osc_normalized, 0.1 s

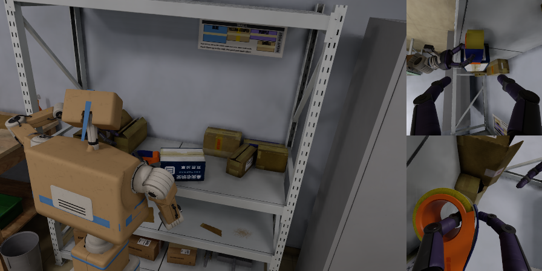R 466 118 125, 69 72 -8, -10 20 97, 20, tips 0 -24 146, 0 13 145. L 420 217 231, 42 -74 -53, 87 49 0, 90, tips 0 53 146, 0 -53 147. Base. Camera -760 -724 976, 85 31 -43, 37 -92 7

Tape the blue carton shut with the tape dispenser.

[0.007, -0.013, -0.035, 0.009, 0.009, 0.000, 0.92, 0.000, 0.000, 0.000, 0.000, 0.000, 0.000, 0.000, 0.000, 0.000, 0.000, 0.000, 0.000, -0.43, 0.000, 0.000, 0.000, 0.000, 0.000, 0.000, 0.000, 0.000, 0.000]
